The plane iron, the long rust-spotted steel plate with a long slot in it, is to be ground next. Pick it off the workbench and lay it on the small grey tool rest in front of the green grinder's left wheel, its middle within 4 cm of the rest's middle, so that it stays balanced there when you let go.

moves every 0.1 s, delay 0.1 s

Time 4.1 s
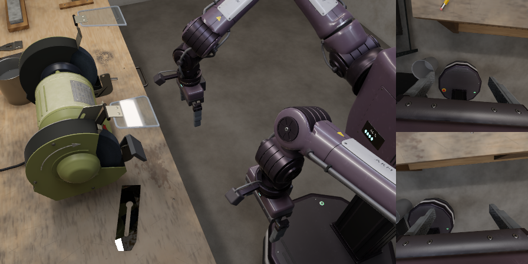C550 R495693429500600500464500593110e556592465 L537677334499600500464500593110e589600281

L476501498502511508500e500500500
L470502499502513510500
L467502499502513512500
L466501499502514512500
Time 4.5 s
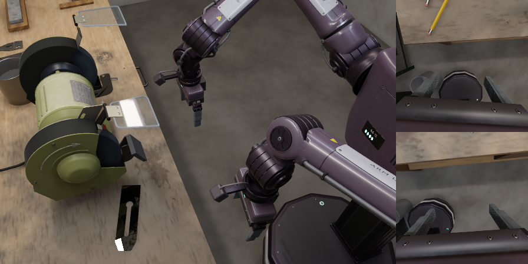C550 R495693429500600500464500593110e556592465 L525678333487599504481494598092e589600281

L466501499502514512500
L467501499503514512500
L467500500503514512500e498506498
L466499500502514512500
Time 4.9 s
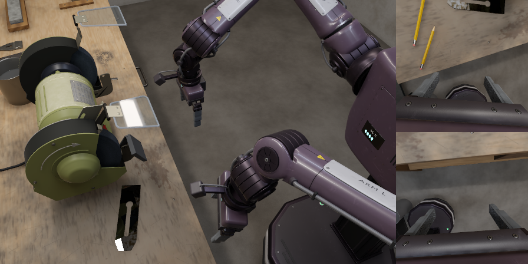C550 R495693429500600500464500593110e556592465 L509679333471595512504488599092e589603279

L467499500502514512500
L468500500503514511500
L467501500503514511500
L467502501503514512500
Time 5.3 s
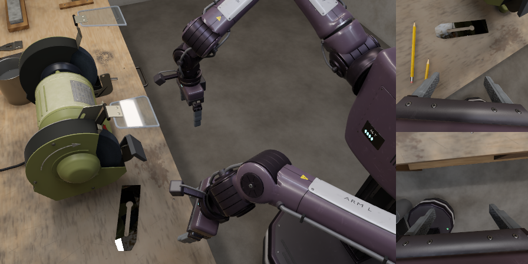C550 R496693429500600500464500593110e556592465 L494679333459588523527488595092e587606279

L468501502502514512500
L470501502502514512500e492512505
L473500502503514512500e493512504
L478499502503514512500
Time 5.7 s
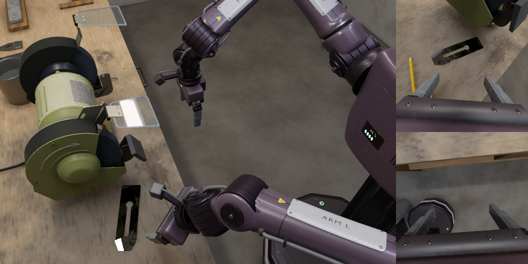C550 R495693429500600500464500593110e556592465 L479680334451580535549492587092e584611280

L483501503503514512500
L485503503503513511500
L477511503502509508500
L468520505501504504500
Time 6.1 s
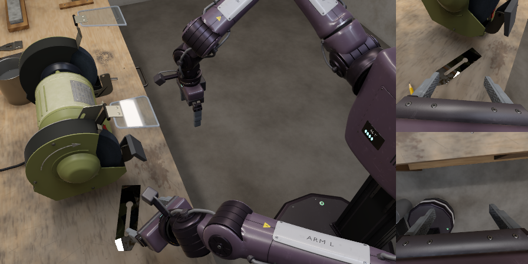C550 R496693429500600500464500593110e556592465 L470681335447569549567498574092e582618280

L472524507
L482523507
L491518505
L497512503
